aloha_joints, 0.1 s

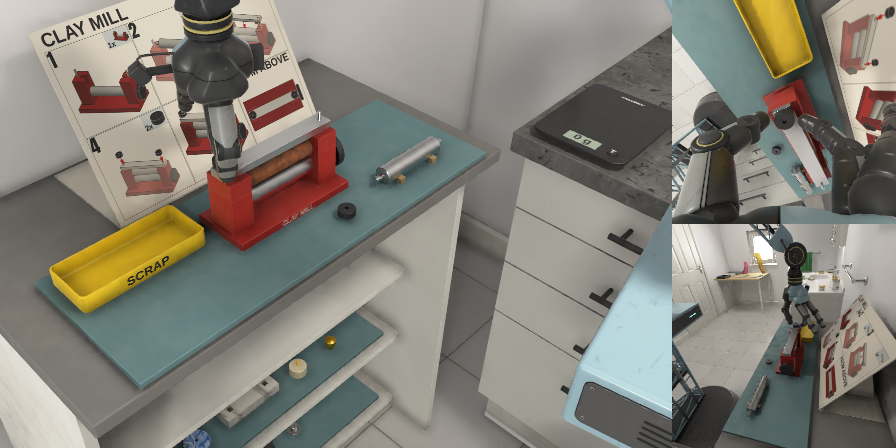R joints -13 33 -7 102 5 46 43, 716 97 150, 0 0 -100, 78 -62 0, 38, tips 0 -32 175, 30 124 157, 0 30 178, -30 124 157. Torso joints 530. Camera 101 723 736, 44 -64 -63, -82 -57 1
[-0.233, 0.568, -0.116, 1.780, 0.087, 0.802, 0.746, 0.25, 0.000, -0.032, 0.175, 0.030, 0.124, 0.157, 0.000, 0.030, 0.178, -0.030, 0.124, 0.157, 0.530]

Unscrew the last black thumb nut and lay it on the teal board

[-0.314, 0.575, -0.222, 1.780, 0.169, 0.807, 1.108, 0.25, 0.000, -0.032, 0.175, 0.030, 0.124, 0.157, 0.000, 0.029, 0.178, -0.030, 0.124, 0.158, 0.530]
